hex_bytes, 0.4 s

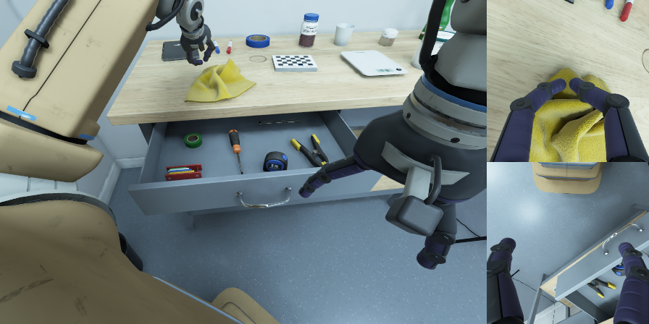R 146 238 121, 0 100 0, -79 0 62, 126, tips 0 -74 146, 0 74 147. L -137 277 725, -2 77 64, 85 -33 42, 3, tips 0 10 146, 0 -10 147. Camera 496, 0 74 68, 100 0 0

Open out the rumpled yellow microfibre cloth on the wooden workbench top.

80080080080080080000080080080080080080072C7639EB80E826775F99800800800800800800
